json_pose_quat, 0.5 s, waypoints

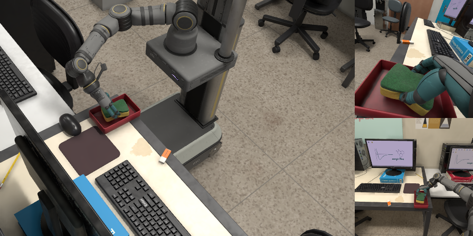R 485 120 42, -47 18 -86, 26 96 5, 42, tips 12 11 105, 18 65 105, 4 66 105. Camera 1035 928 1218, -48 -42 -77, -76 64 12
{"arm": {"position": [0.485, 0.120, 0.042], "rotation": [0.253, -0.121, -0.958, -0.060], "gripper": 0.042, "thumb": [0.012, 0.011, 0.105], "index": [0.018, 0.065, 0.105], "middle": [0.004, 0.066, 0.105]}}

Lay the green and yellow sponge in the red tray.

{"arm": {"position": [0.485, 0.118, 0.028], "rotation": [0.253, -0.121, -0.958, -0.059], "gripper": 0.028, "thumb": [0.012, 0.016, 0.105], "index": [0.018, 0.062, 0.105], "middle": [0.004, 0.062, 0.105]}}
